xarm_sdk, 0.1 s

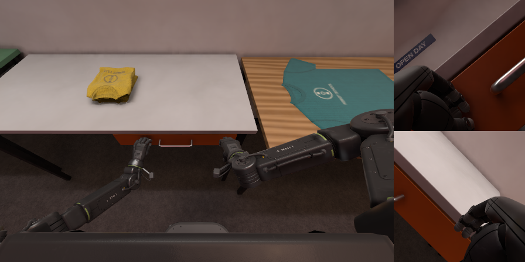R 413 -105 852, 25 3 -97, 96 12 25, 47, tips 12 10 105, 18 69 105, 3 69 105, -11 69 102, -23 71 92. L 521 237 741, 83 -13 -54, -53 9 -84, 7, tips 13 -30 105, 18 -49 105, 4 -48 105, -11 -49 102, -23 -52 92. Base. Head 0 54. Camera 124 0 1400, 58 0 -81, 0 -100 0
right.set_servo_cartesian([413.1, -105.3, 851.6, 165.5, -0.2, 97.3])
right.set_gripper_position(491)
right.move_thumb(12.4, 9.7, 104.7)
right.move_index(17.9, 68.9, 105.4)
right.move_middle(3.2, 68.8, 105.3)
right.move_ring(-10.6, 69.0, 101.9)
right.move_little(-23.5, 70.8, 91.6)
left.set_servo_cartesian([521.3, 236.9, 740.8, -122.4, 0.1, -99.1])
left.set_gripper_position(70)
left.move_thumb(13.0, -29.6, 104.8)
left.move_index(17.6, -49.5, 105.2)
left.move_middle(3.5, -48.2, 104.7)
left.move_ring(-10.7, -49.3, 102.0)
left.move_little(-23.1, -51.7, 91.7)
base.move(0.0, 0.0, 0.0)
head.move(0.1, 54.4)

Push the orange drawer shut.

right.set_servo_cartesian([413.6, -105.2, 851.5, 165.6, -0.1, 97.3])
right.set_gripper_position(494)
right.move_thumb(12.7, 10.1, 105.0)
right.move_index(17.4, 69.5, 105.0)
right.move_middle(3.5, 69.4, 105.9)
right.move_little(-23.4, 70.9, 91.6)
left.set_servo_cartesian([519.1, 237.1, 740.5, -122.7, 0.1, -99.2])
left.set_gripper_position(100)
left.move_thumb(13.0, -29.4, 104.8)
left.move_index(17.6, -49.7, 105.2)
left.move_middle(3.5, -53.8, 106.7)
left.move_ring(-10.8, -50.7, 102.4)
left.move_little(-23.2, -52.5, 91.7)
base.move(0.2, 0.0, 0.0)
